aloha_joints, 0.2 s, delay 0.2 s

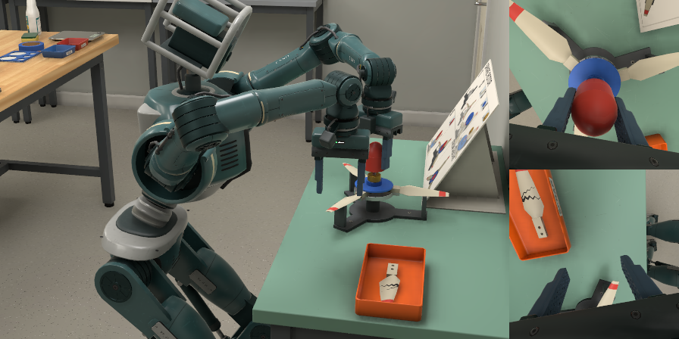R joints 144 47 -124 103 -55 91 132, 414 -242 158, 0 0 -100, -100 -6 0, 70. L joints 123 9 -106 77 -56 88 125, 460 -6 132, 0 0 -100, 87 -49 0, 49. Torso joints 258. Base. Camera 613 -1713 791, -23 90 -37, 97 24 -1
[2.149, 0.151, -1.846, 1.352, -0.976, 1.539, 2.175, 0.44, 2.509, 0.818, -2.170, 1.792, -0.959, 1.595, 2.301, 0.63, 0.258, 0.000, 0.000, 0.000]

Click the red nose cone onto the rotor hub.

[2.103, 0.162, -1.877, 1.413, -1.017, 1.464, 2.202, 0.36, 2.509, 0.818, -2.170, 1.792, -0.959, 1.595, 2.301, 0.63, 0.258, 0.000, 0.000, 0.000]
